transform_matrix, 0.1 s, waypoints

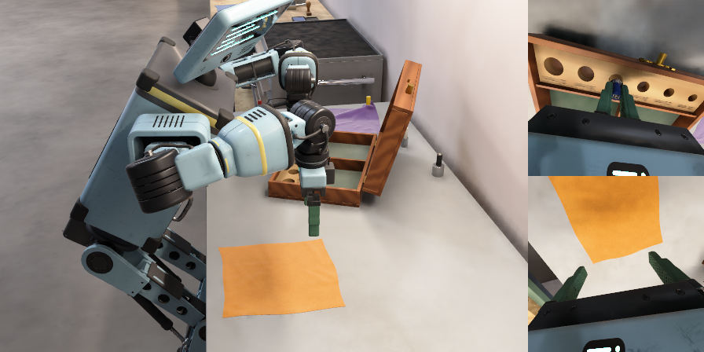R 387 -440 163, 0 0 -100, 0 100 0, 110. L 391 60 77, 0 0 -100, 28 96 0, 14. Base. Camera 302 -1460 794, -1 88 -47, 100 -1 -4
right matrix: -1.000 0.000 0.000 0.387 0.000 1.000 0.000 -0.440 0.000 0.000 -1.000 0.163; gripper: 0.110
left matrix: -0.959 0.284 -0.003 0.391 0.284 0.959 0.000 0.060 0.003 -0.001 -1.000 0.077; gripper: 0.014
base: 0.000 0.000 0.000

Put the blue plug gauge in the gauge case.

left matrix: -0.963 0.270 -0.001 0.391 0.270 0.963 -0.003 0.060 0.000 -0.004 -1.000 0.073; gripper: 0.000
